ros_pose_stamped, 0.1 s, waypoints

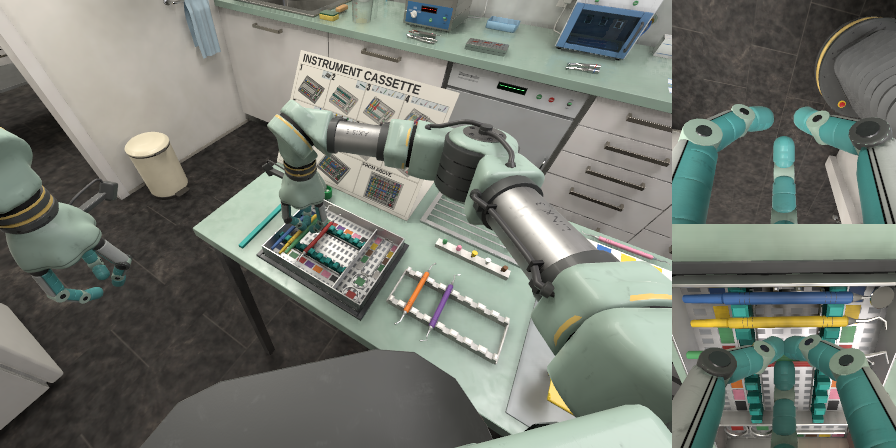R 560 -40 46, 0 0 -100, 24 -97 0, 5, tips 0 -8 147, 7 4 147, -14 9 147. L 419 291 143, 0 -1 -100, -4 -100 1, 20, tips 0 18 146, 16 -9 147, -15 -9 147. Base. Head -11 49. Camera 104 -14 564, 64 -13 -75, -20 -98 0
right_pose: {position: {x: 0.5596, y: -0.0399, z: 0.0457}, orientation: {x: -0.993, y: -0.122, z: 0.000, w: 0.001}}
right_gripper: {position: 0.0052}
right_thumb: {thumb_x: 0.0000, thumb_y: -0.0076, thumb_z: 0.1468}
right_index: {index_x: 0.0067, index_y: 0.0036, index_z: 0.1467}
right_middle: {middle_x: -0.0142, middle_y: 0.0086, middle_z: 0.1471}
left_pose: {position: {x: 0.4187, y: 0.2912, z: 0.1435}, orientation: {x: 1.000, y: -0.022, z: 0.001, w: 0.003}}
left_gripper: {position: 0.0196}
left_thumb: {thumb_x: 0.0000, thumb_y: 0.0178, thumb_z: 0.1465}
left_index: {index_x: 0.0155, index_y: -0.0092, index_z: 0.1468}
left_middle: {middle_x: -0.0153, middle_y: -0.0087, middle_z: 0.1468}
base: {forward: 0.0000, left: 0.0000, turn_left: 0.000}
head: {pan: -0.199, tilt: 0.848}

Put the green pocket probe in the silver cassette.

right_pose: {position: {x: 0.5586, y: -0.0410, z: 0.0390}, orientation: {x: -0.993, y: -0.115, z: -0.002, w: 0.001}}
right_gripper: {position: 0.0000}
right_thumb: {thumb_x: 0.0000, thumb_y: -0.0050, thumb_z: 0.1445}
right_index: {index_x: 0.0020, index_y: 0.0018, index_z: 0.1445}
right_middle: {middle_x: -0.0092, middle_y: 0.0056, middle_z: 0.1443}
left_pose: {position: {x: 0.4187, y: 0.2909, z: 0.1435}, orientation: {x: 1.000, y: -0.023, z: 0.002, w: 0.000}}
left_gripper: {position: 0.0197}
left_thumb: {thumb_x: 0.0000, thumb_y: 0.0187, thumb_z: 0.1470}
left_index: {index_x: 0.0149, index_y: -0.0089, index_z: 0.1464}
left_middle: {middle_x: -0.0154, middle_y: -0.0087, middle_z: 0.1468}
head: {pan: -0.208, tilt: 0.845}
